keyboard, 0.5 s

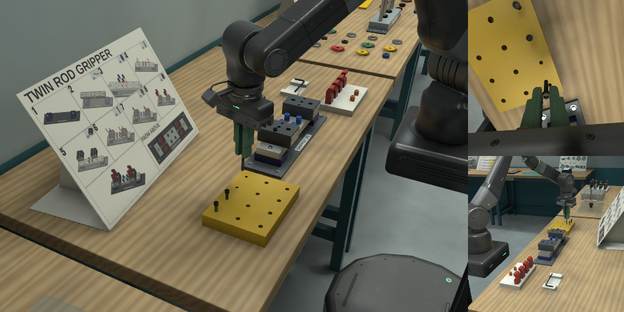R 26 508 830, 0 100 0, -73 0 68, 8. Base. Camera 616, 1 53 85, 100 -1 0

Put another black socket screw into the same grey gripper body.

> d44 r37 w77 q61 x8
